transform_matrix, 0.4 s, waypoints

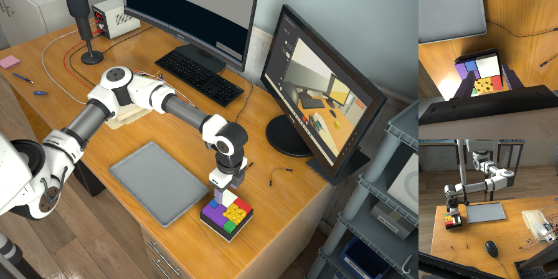R 647 -254 837, 0 0 -100, 100 4 0, 60. Base. Camera 183 -597 1661, 51 46 -73, 68 -73 2
matrix: -0.042 0.999 0.001 0.647 0.999 0.042 -0.002 -0.254 -0.002 0.001 -1.000 0.837; gripper: 0.060
base: 0.000 0.000 0.000

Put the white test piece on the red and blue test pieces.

matrix: 0.104 0.995 0.002 0.636 0.995 -0.104 -0.003 -0.235 -0.003 0.002 -1.000 0.880; gripper: 0.110
